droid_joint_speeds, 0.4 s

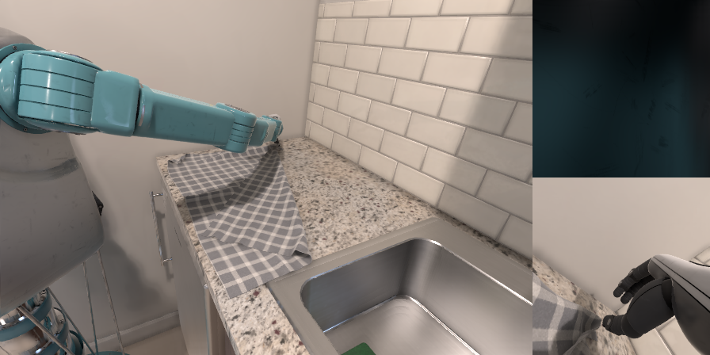R joints 73 31 -76 37 -1 1 64, 781 -355 966, 64 -8 -77, 76 25 60, 31, tips 15 24 124, 21 69 125, 4 70 126. L joints -15 27 -44 135 -5 -56 13, 250 45 818, 12 -11 -99, -76 63 -16, 10, tips 15 -34 124, 21 -59 125, 4 -60 125. Torso joints 334. Camera -243 -619 1324, 85 25 -46, 30 -95 5

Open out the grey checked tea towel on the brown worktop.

[0.40, 0.47, -0.70, 0.97, 0.35, -0.68, 0.29, 0.68, 0.000, 0.000, 0.000, 0.000, 0.000, 0.000, 0.000, 0.000, 0.000, 0.00, 0.00, 0.00, -0.01, 0.00, 0.01, 0.00, 0.90, 0.000, 0.000, 0.000, 0.000, 0.000, 0.000, 0.000, 0.000, 0.000, 0.003]
